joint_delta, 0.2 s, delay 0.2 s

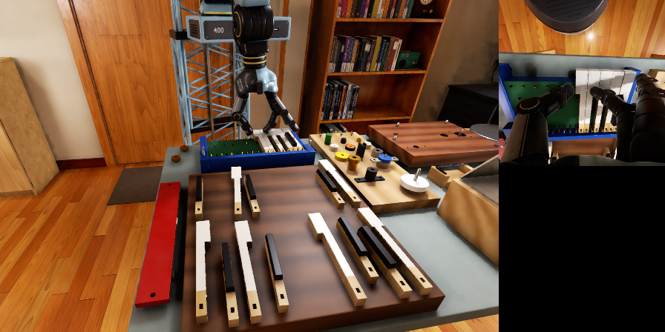R joints 17 42 7 136 -7 4 -79, 478 -51 36, 0 8 -100, 27 96 8, 28, tips 0 -26 175, 30 101 174, 0 25 178, -30 107 171. Torso joints 580. Camera 1136 -387 337, -78 37 -51, 42 91 1

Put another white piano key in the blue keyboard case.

R489466509473531560489501t500500501i500520486m500500500r500514489 T499
